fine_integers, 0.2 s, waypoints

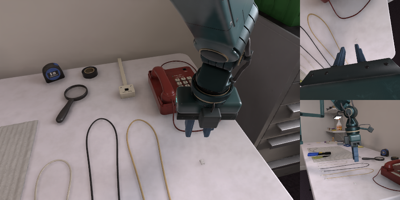R 539 8 124, 9 8 -99, 52 -85 -2, 30. Camera 238 -65 489, 62 41 -67, 53 -85 -3
53899,795,12404,-29710,-8331,-1609,3000

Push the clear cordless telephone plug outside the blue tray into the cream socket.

54731,-511,7999,-28770,-10722,-2063,3000
